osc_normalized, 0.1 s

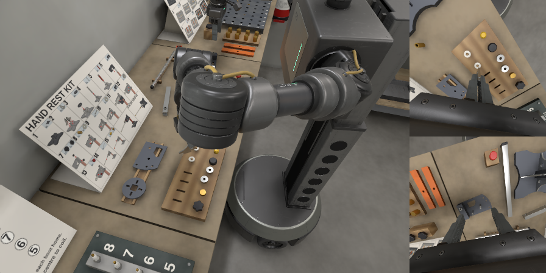R 389 -300 190, 0 0 -100, 19 98 0, 60. L 435 259 126, 1 0 -100, -44 90 0, 5. Base. Camera 351 769 771, 5 -64 -77, -100 -9 1

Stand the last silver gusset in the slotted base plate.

[0.000, 0.000, 0.000, 0.000, 0.000, 0.000, -0.09, -0.012, -0.098, 0.006, -0.001, 0.005, 0.100, 1.00, 0.000, 0.000, 0.000]
